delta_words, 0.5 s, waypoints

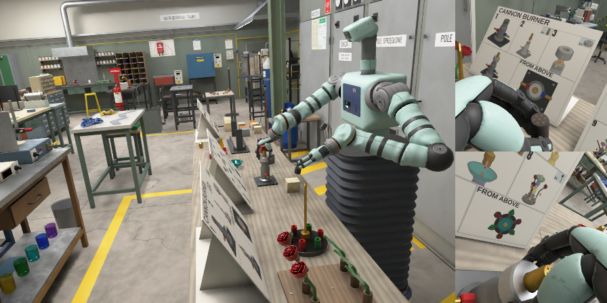R 137 505 1455, 0 100 -1, -82 0 57, 40, tips 12 13 104, 20 65 105, 4 66 106. L 237 429 1135, -72 58 38, 47 0 88, 12, tips 12 -26 104, 19 -50 105, 4 -50 105. Base. Camera 629, -2 30 95, 100 8 0

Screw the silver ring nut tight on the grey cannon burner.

R right 3 down 1 near 2 ccw 44 open 14t500492500i500508500m500507500 L near 1 close 12t500485495i499506498m500508496 B500500500
